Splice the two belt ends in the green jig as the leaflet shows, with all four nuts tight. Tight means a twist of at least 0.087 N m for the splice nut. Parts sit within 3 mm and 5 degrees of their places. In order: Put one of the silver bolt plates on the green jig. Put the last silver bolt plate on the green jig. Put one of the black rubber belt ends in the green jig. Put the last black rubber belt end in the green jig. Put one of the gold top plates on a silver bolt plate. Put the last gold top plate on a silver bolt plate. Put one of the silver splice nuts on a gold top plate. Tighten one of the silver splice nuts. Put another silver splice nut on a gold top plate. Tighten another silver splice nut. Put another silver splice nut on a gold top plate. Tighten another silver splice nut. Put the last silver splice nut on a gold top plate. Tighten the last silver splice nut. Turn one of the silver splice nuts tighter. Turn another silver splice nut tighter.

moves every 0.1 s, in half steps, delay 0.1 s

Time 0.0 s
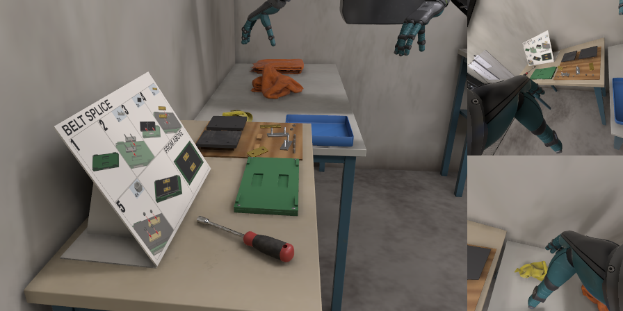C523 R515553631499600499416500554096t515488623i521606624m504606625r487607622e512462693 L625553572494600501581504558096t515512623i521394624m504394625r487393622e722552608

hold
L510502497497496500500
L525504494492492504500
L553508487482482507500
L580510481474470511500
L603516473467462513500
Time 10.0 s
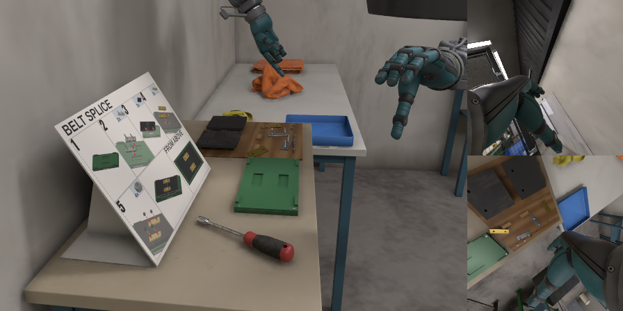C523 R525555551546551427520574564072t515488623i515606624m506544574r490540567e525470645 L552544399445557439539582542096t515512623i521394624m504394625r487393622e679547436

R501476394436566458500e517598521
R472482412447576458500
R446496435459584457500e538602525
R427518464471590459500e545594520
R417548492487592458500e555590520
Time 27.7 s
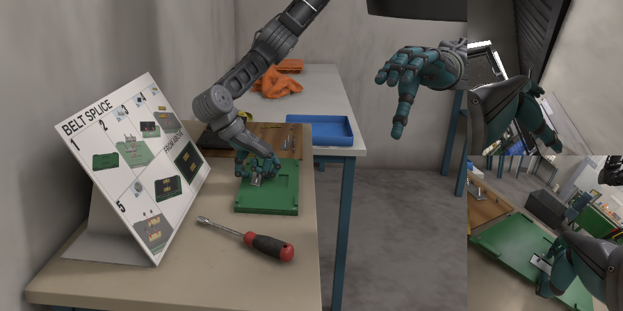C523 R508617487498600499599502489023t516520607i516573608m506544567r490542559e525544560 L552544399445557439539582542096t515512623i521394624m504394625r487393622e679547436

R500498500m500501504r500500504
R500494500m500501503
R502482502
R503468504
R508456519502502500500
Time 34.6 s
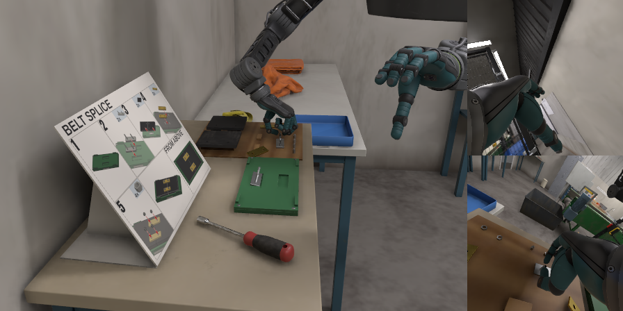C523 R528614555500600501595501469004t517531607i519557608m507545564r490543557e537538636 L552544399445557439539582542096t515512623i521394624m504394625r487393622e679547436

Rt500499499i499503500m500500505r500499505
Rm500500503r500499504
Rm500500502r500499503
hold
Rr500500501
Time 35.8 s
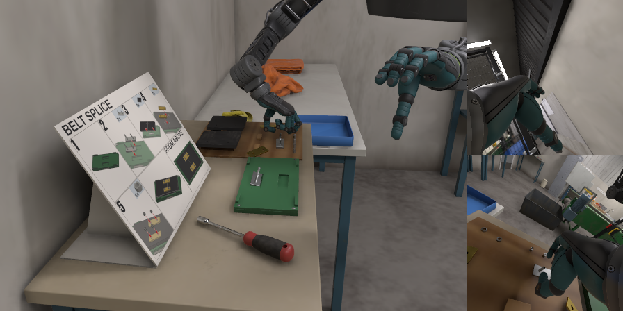C523 R528613555500600500595500469021t517522606i517572608m507543574r490540566e536537637 L552544399445557439539582542096t515512623i521394624m504394625r487393622e679547436

R492480481491500504500
R490484471487500505500
R489490467485500505500
R492496471487500505500
R494498481490500502500
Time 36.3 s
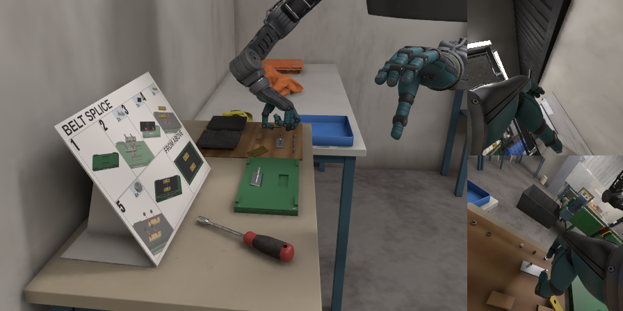C523 R526608550496600492595501469021t517522606i517572608m507543574r490540566e536536637 L552544399445557439539582542096t515512623i521394624m504394625r487393622e679547436

R496500491494500501500
hold
R500500500
hold
hold
R503508504500490500500
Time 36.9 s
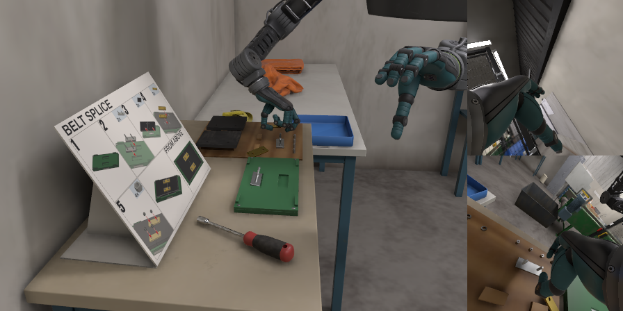C523 R526608547495599487595501469021t517522606i517572608m507543574r490540566e536537636 L552544399445557439539582542096t515512623i521394624m504394625r487393622e679547436

R506518507500478500500
R506530509500468500500
R506538509500466500500
R503538505500476500500
R502534502
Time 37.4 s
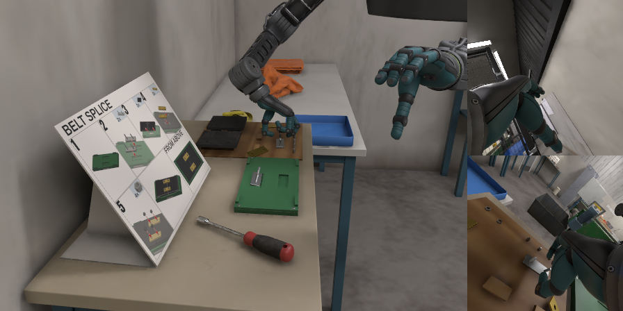C523 R527615549498599486599501490021t517522606i517572608m507543574r490540566e536540633 L552544399445557439539582542096t515512623i521394624m504394625r487393622e679547436

R500524502
R500516502
hold
hold
hold
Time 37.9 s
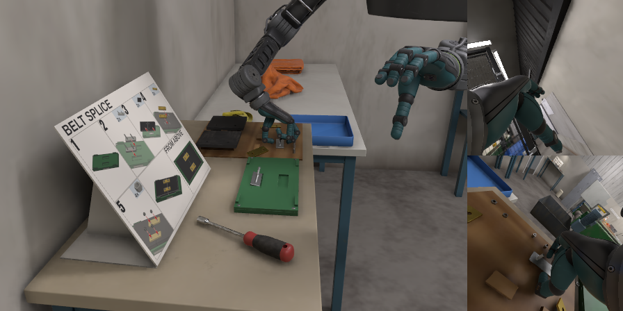C523 R527619549498599486600501492021t517522606i517572608m507543574r490540566e536542631 L552544399445557439539582542096t515512623i521394624m504394625r487393622e679547436

Rt501505500i501495500
hold
Ri500495500
Rt500502500i500495500
Ri501495500
Rt500502500i501495500
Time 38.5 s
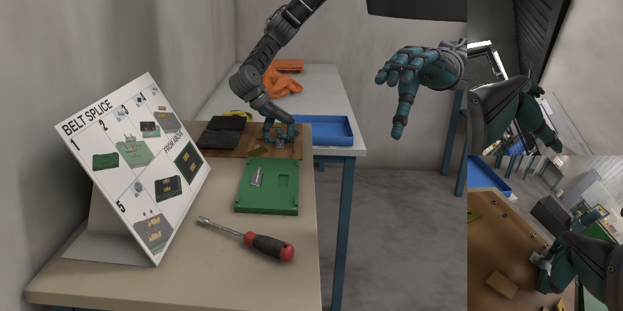C523 R527619549498599486600501492012t517527606i517565608m507543574r490540566e536542631 L552544399445557439539582542096t515512623i521394624m504394625r487393622e679547436

Rt500503500i501495500
Rt500501500i500499500
Rt500503499i500496498m500500499r500500499
Rt500506497i501493496m500500497r500500497
R500502498t501509496i502490495
Rm500500497r500500497
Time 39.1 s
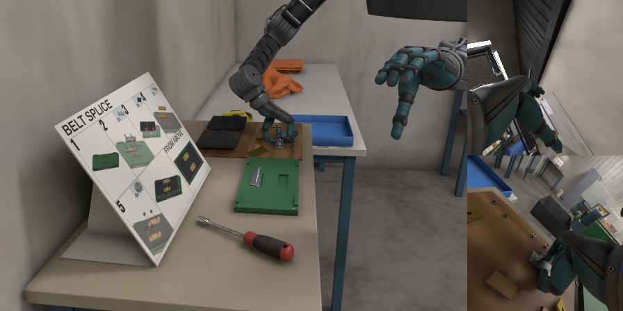C523 R527619549498599486600501492010t517529607i518563609m507543573r490540564e536542631 L552544399445557439539582542096t515512623i521394624m504394625r487393622e679547436

Rt501510495i502488494m500500497r500500497
R500502500m500500497
Rm500500497r500500497
R500496500
R500488500m500500497r500501497
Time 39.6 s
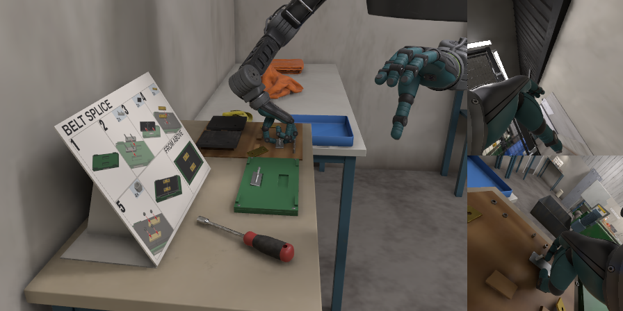C523 R527619549498599486600501492010t518529607i518563609m507543568r490540560e536542631 L552544399445557439539582542096t515512623i521394624m504394625r487393622e679547436

R500470500
R500454500t500510495m500500497r500501498
R500450500
R500458500
R502476500m500501498r500501499
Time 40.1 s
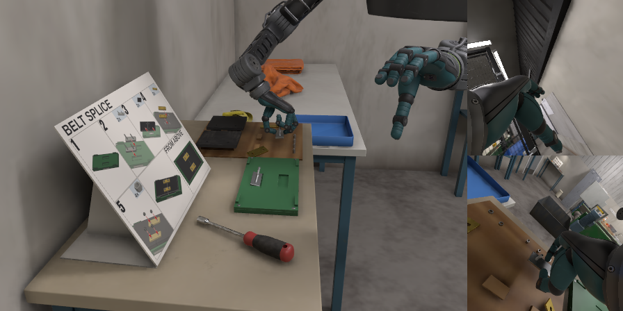C523 R527610549498599486600501492010t518529607i518563609m507543564r490542557e535539633 L552544399445557439539582542096t515512623i521394624m504394625r487393622e679547436

hold
hold
hold
R498498488502500500500
R496496470
R494494442504500499500
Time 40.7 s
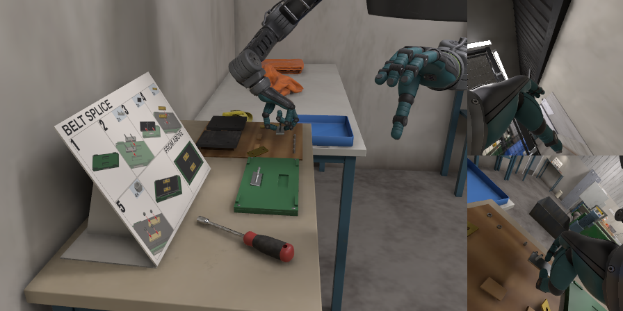C523 R527608549498599487600501492010t518529607i518563609m507544563r490543556e534538633 L552544399445557439539582542096t515512623i521394624m504394625r487393622e679547436

R494492422506500501500
R493490404508502500500
R491490394508502500500
R490492390508502500500
R492494387506502501500
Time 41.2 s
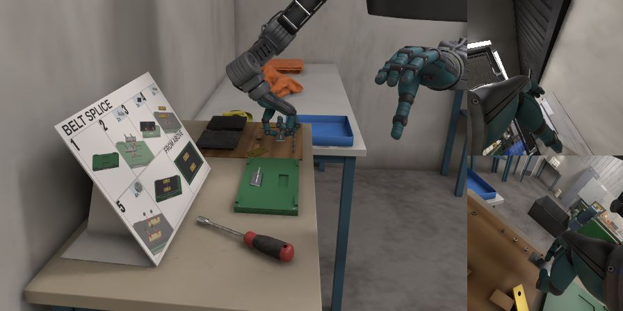C523 R526606532499600491600500491010t518529607i518563609m507544563r490543556e530548614 L552544399445557439539582542096t515512623i521394624m504394625r487393622e679547436

R492498389506502501500
R492498389508502500500
R490498390508502500500
R490500390506502501500
R490506402506502501500
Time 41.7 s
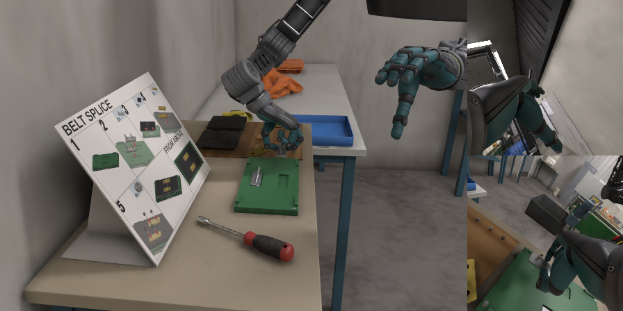C523 R524606501499600499599500489010t518529607i518563609m507544563r490543556e527551584 L552544399445557439539582542096t515512623i521394624m504394625r487393622e679547436

R494514418504502501500
R495524444504502501500
R496532468
R497530486
R499522496
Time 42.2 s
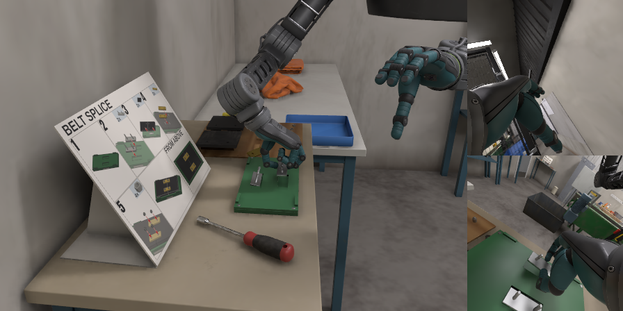C523 R523610483500600504599501488010t518529607i518563609m507544563r490543556e528548562 L552544399445557439539582542096t515512623i521394624m504394625r487393622e679547436

R500512500
hold
hold
hold
R500498500493498506500
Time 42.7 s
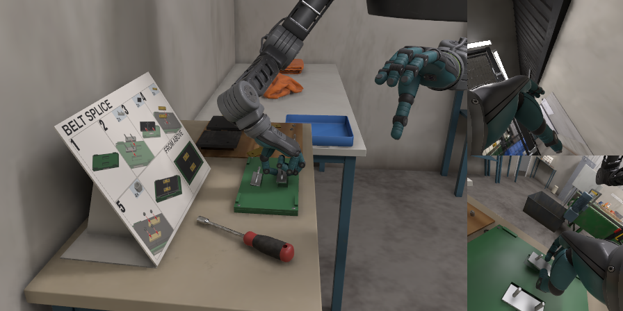C523 R523613483499600504599501488010t518529607i518563609m507544563r490543556e529548561 L552544399445557439539582542096t515512623i521394624m504394625r487393622e679547436

R500498500486494513500
R500500502483492516500
R500500502483492516500
R500504502483496516500
R500508502485498515500
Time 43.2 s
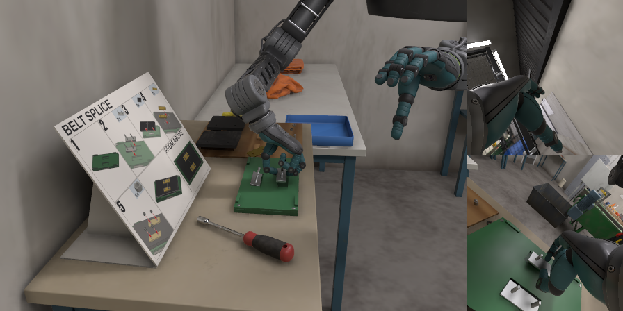C523 R523613482490599493599510492010t518529607i518563609m507544563r490543556e528550567 L552544399445557439539582542096t515512623i521394624m504394625r487393622e679547436

R500510502490500510500
R502508498
R502506500
R504504501
R507502505
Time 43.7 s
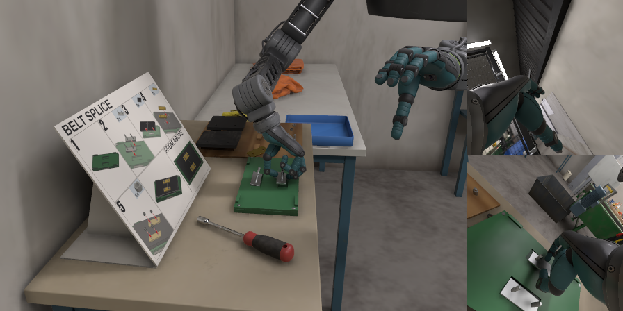C523 R523615482482597485598516492010t518529607i518563609m507544563r490543556e529552572 L552544399445557439539582542096t515512623i521394624m504394625r487393622e679547436

R507500505500500498500
R503500505498500492500t499510495m500501500r500501500
R497500505499498486500
R495502503503498483500
R496502501505498483500
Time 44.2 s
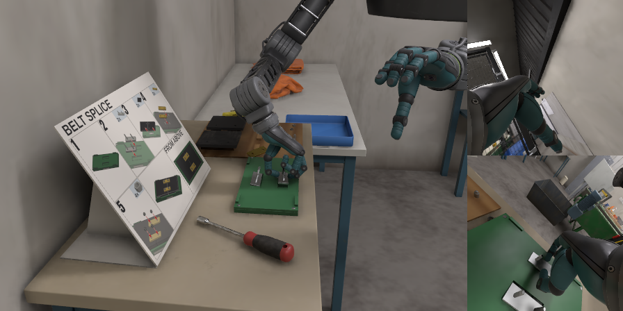C523 R524615483489598485599510492011t517529607i518563609m507545563r490543556e529552573 L552544399445557439539582542096t515512623i521394624m504394625r487393622e679547436

R498502500508498488500
R500502498509498494500
R500502498510500500500
R500502498510500500500
R500500498508500498500
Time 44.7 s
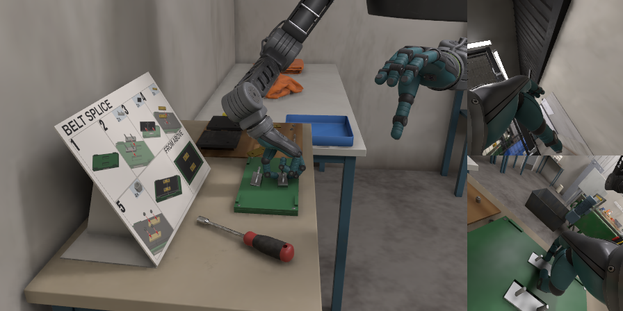C523 R524616483496600491600504494011t517529607i518563609m507545563r490544556e529550567 L552544399445557439539582542096t515512623i521394624m504394625r487393622e679547436

hold
hold
hold
R500498498497506505500
R499494496493512507500
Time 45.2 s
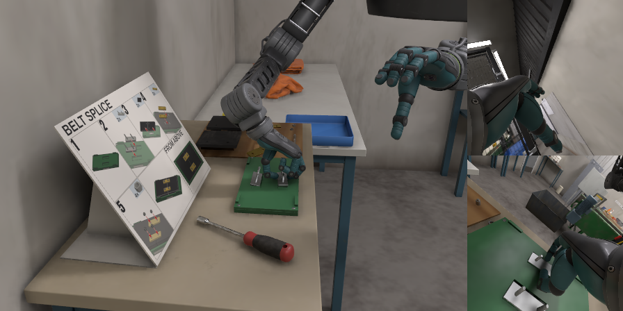C523 R524616483496600495600503494011t517529607i518563609m507545563r490544556e529550565 L552544399445557439539582542096t515512623i521394624m504394625r487393622e679547436

R500494498486510513500
R500496500483506518500
R502500500486502513500
R502502500
R500502500
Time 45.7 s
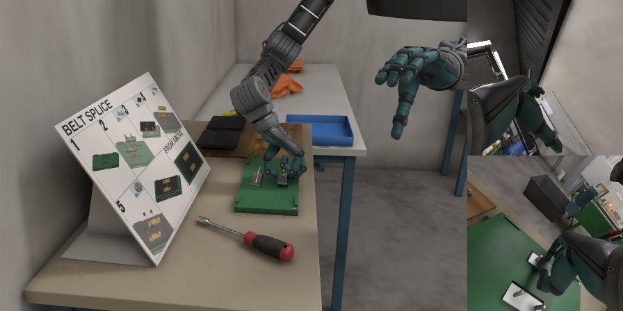C523 R523615482485598485598513487011t517529607i518563609m507545563r490544556e530552573 L552544399445557439539582542096t515512623i521394624m504394625r487393622e679547436

R502502502
R507502503
R507502505
R503500504501498494500
R499500504501498485500
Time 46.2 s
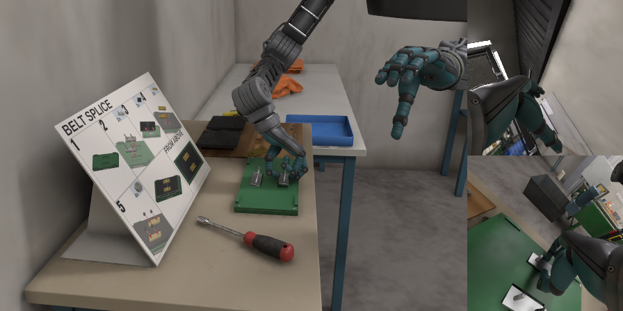C523 R524616483486598484598512487011t517529607i518563609m507545563r490544556e530553574 L552544399445557439539582542096t515512623i521394624m504394625r487393622e679547436

R497502505502498481500
R497502505503498483500
R497504505506498491500
R498502502509498496500
R500504502512500498500
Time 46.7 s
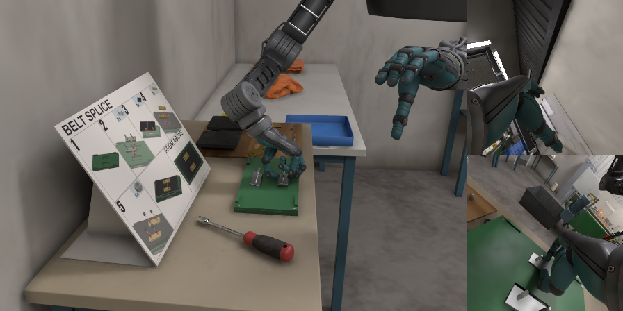C523 R524616483498599487599501489011t516529607i518563609m507545563r490544556e530552571 L552544399445557439539582542096t515512623i521394624m504394625r487393622e679547436

R500502500512500498500
hold
hold
hold
R500502502t501505497i501494497
Rt499500500i500499500
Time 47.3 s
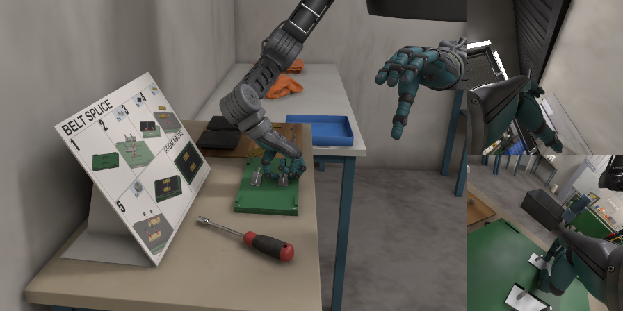C523 R524617483499600493599500489010t516529607i518563609m507545563r490544556e530551567 L552544399445557439539582542096t515512623i521394624m504394625r487393622e679547436

Rt500498500i500502500
R500500502t500495501i500505500
Rt500490501i499512500m500499503r500499502
Ri499510499m500499506r500499505
Rt500496499i499506499r500499505
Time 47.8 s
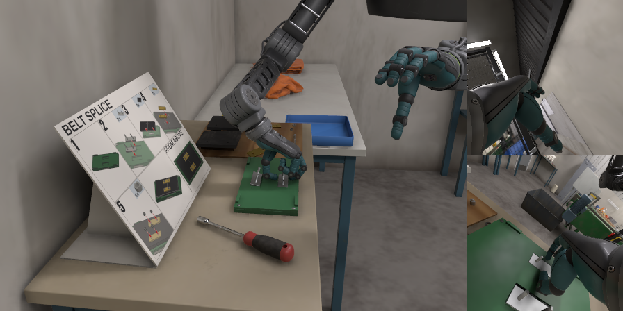C523 R524617484499600493599500489016t516525608i518566609m507545563r490543556e530551567 L552544399445557439539582542096t515512623i521394624m504394625r487393622e679547436

Rt500500498i499501499m500500506r500499505
Rm500500505r500499505
Rm500499505r500498504
R500498500r500499503
R500494500
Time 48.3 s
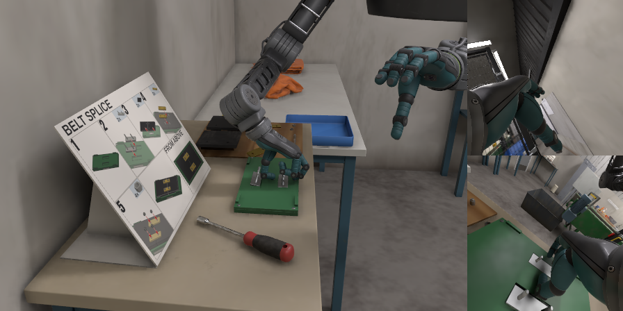C523 R524617484499600493599500489024t516520606i516574608m507544573r490541565e530551567 L552544399445557439539582542096t515512623i521394624m504394625r487393622e679547436

R500480500
R500462500
R500454500
R500458500
R500472502502500500500
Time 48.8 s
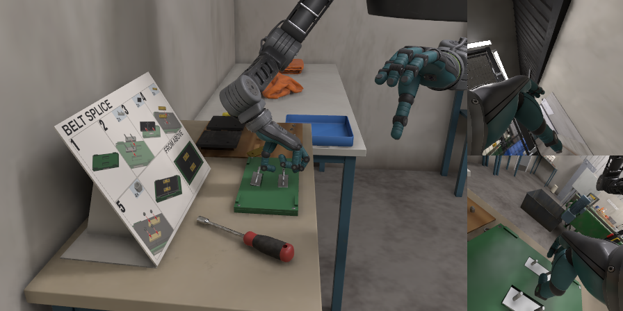C523 R524611484499600493599500489024t516520606i516574608m507543574r490541566e528550569 L552544399445557439539582542096t515512623i521394624m504394625r487393622e679547436

hold
hold
hold
hold
R496500499500508500500t501504500i501495500
R490500500498520500500
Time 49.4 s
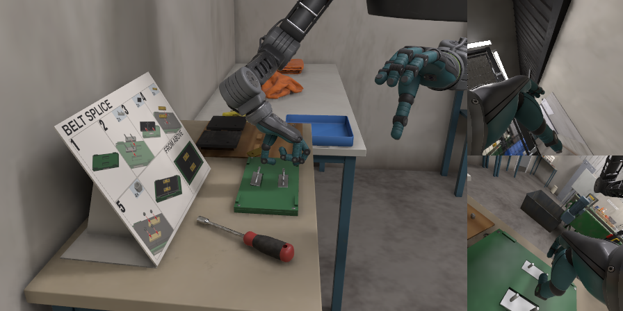C523 R524607484499600494599500489024t516520606i516574608m507543574r490541566e528550569 L552544399445557439539582542096t515512623i521394624m504394625r487393622e679547436

R482500504498538502500t501505500i501495500
R476500505498552502500t500503500i500495500
R471500506498564502500i500495500
R466500505496570503500t500502500i500495500
R464502505497572505500t500502500i500495500
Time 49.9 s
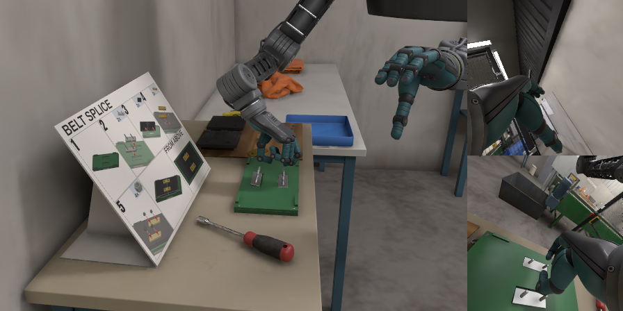C523 R520607484496600494592501461015t517525606i517567608m507543574r490541566e529553577 L552544399445557439539582542096t515512623i521394624m504394625r487393622e679547436

R464502505497574505500t501503500i501495500
R466500503497574505500t501504500i501495500
R466500503496574503500t500504500i500495500
R464500503496574503500t500504500i500496500
R464500503497572505500t500504500
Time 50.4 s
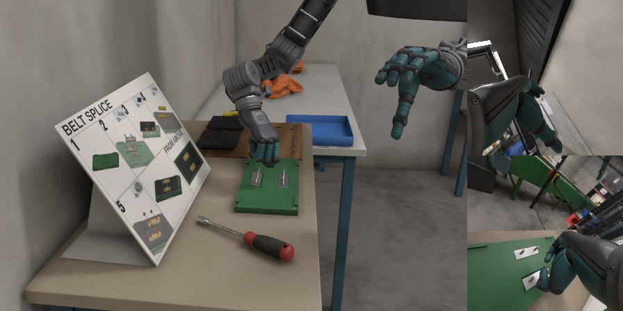C523 R510607486490599497551502414007t518530607i518559608m507543574r490541566e535557590 L552544399445557439539582542096t515512623i521394624m504394625r487393622e679547436

R466500503497568505500t500504500
R470500502497560505500t500504500
R478500500498546502500t500504500
R486500501498532502500t500499499i500499499
R492500500500516502500t500502498i501496498m500500499r500500499
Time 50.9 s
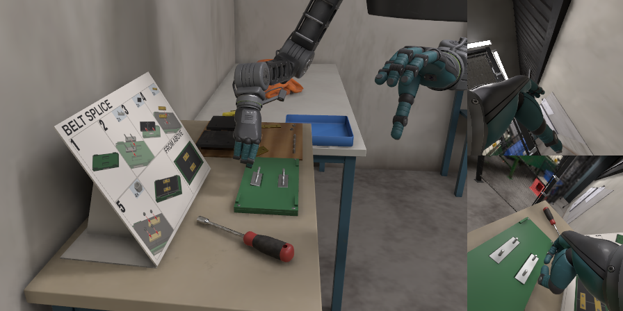C523 R501607487487599502492501400000t518536607i518556608m507543574r490541566e543562592 L552544399445557439539582542096t515512623i521394624m504394625r487393622e679547436

Rt500500499i500498499m499500500r500499500
Rt500504499i500497499m500500499r500500499
R500500500500500500500t501506497i501495497m500500497r500500497
Rt500501501i500502501m500500501r500500501
R500504502
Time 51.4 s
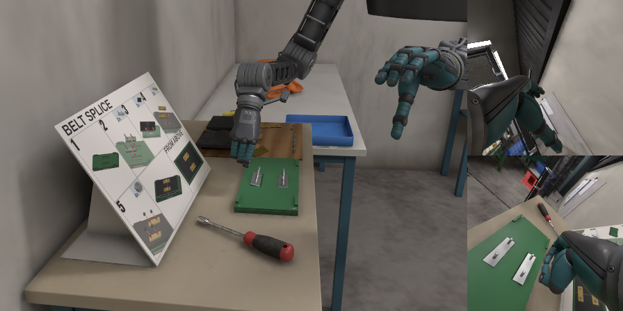C523 R500607487486599503485501401000t518539605i519552606m507543572r490540565e545562592 L552544399445557439539582542096t515512623i521394624m504394625r487393622e679547436

R500508502i499504502r500500502
R500512502
R502512500
R502512500
R502512502
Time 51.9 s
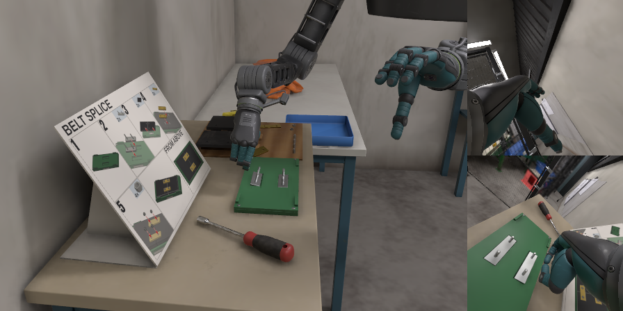C523 R500609488486599503485501401000t518538606i519556608m506543574r490540566e545563592 L552544399445557439539582542096t515512623i521394624m504394625r487393622e679547436

R500512502
R500512502
R500512500
R500512500
R500512500
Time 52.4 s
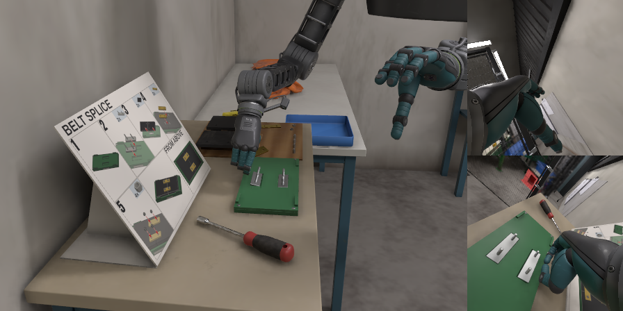C523 R501612488486599503485501401000t518538606i519556608m506543574r490540566e546563592 L552544399445557439539582542096t515512623i521394624m504394625r487393622e679547436

R500512500
R500514500
R500514500
R500512500
R500512500
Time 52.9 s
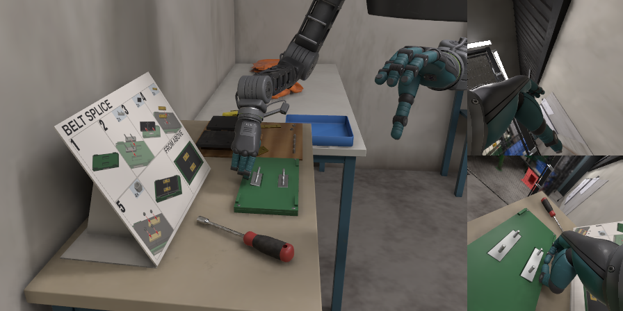C523 R501615488486599503485501401000t518538606i519556608m506543574r490540566e546563592 L552544399445557439539582542096t515512623i521394624m504394625r487393622e679547436

R502510500
R504504501
R506500501
R506500499
R508500498
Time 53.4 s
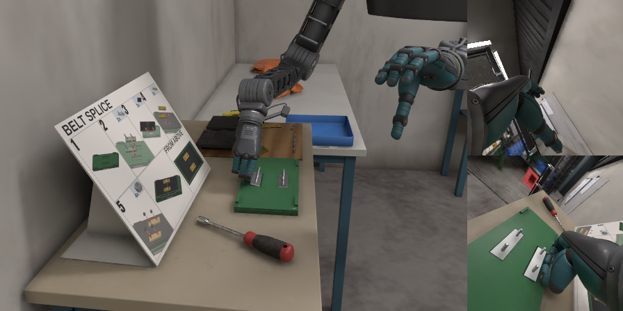C523 R501617488486599503485501401000t518538606i519556608m506543574r490540566e547563592 L552544399445557439539582542096t515512623i521394624m504394625r487393622e679547436

R508500498
R506500499
hold
hold
hold
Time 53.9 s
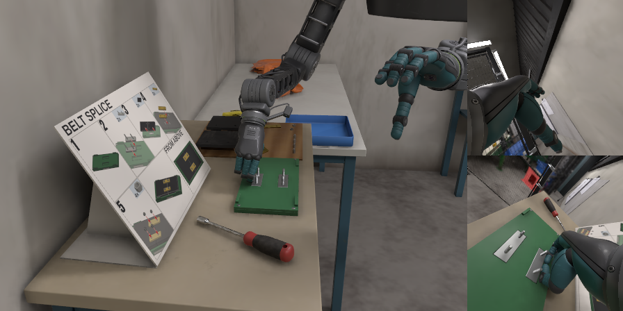C523 R503617487486599503485501401000t518538606i519556608m506543574r490540566e548564592 L552544399445557439539582542096t515512623i521394624m504394625r487393622e679547436

hold
R498496500
R496490501
R496482501
R496472501
R498464500
R500460500
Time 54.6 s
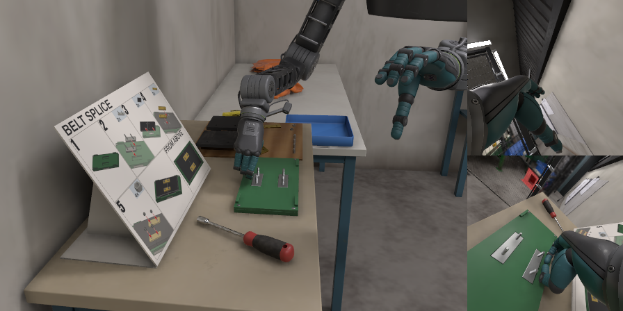C523 R502614487486599503485501401000t518538606i519556608m506543574r490540566e547563592 L552544399445557439539582542096t515512623i521394624m504394625r487393622e679547436

R500462502
R500470502
R500480500
R500490500
hold
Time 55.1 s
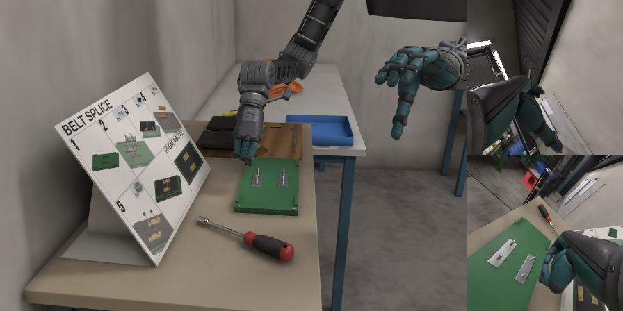C523 R502606488486599503485501401000t518538606i519556608m506543574r490540566e545563593 L552544399445557439539582542096t515512623i521394624m504394625r487393622e679547436

hold
hold
Rt500498502i499503502m500501501
Rt499486512i498519509m499504512r500500506
Rt499456516i497545509m498527534r498509528
Rt497438504i501556502m497564538r496547548
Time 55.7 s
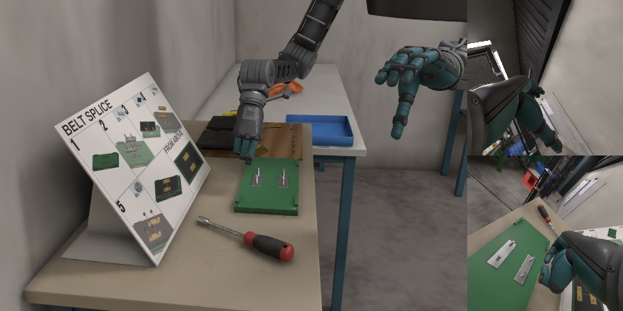C523 R502605488486599503485500401000t518537608i518558609m506544575r490540566e545563593 L552544399445557439539582542096t515512623i521394624m504394625r487393622e679547436

Rt497443489i501550491m498578520r496581534
Rt498467486i503524493m500556501r496579508
Rt500485489i504515493m501523494r502541493
Rm501510495r502513494
Ri502505497r502507496
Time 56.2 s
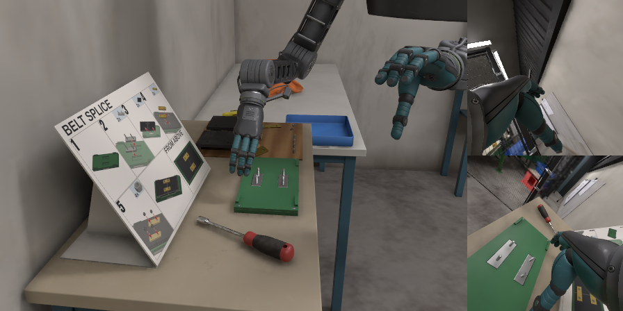C523 R502605488486599503485500401096t515466610i519625610m504624611r485624609e545563593 L552544399445557439539582542096t515512623i521394624m504394625r487393622e679547436

Rt500502501i500497502m500501501r501501500
R498498509500506498500t500505504i500494504m500496504r500498502
R494494520500514498500t500505504i500495504
R488490541500530498500t500502501i500499501m499500500r500498502
R482486563497546496500t500499500i500500501m500499501
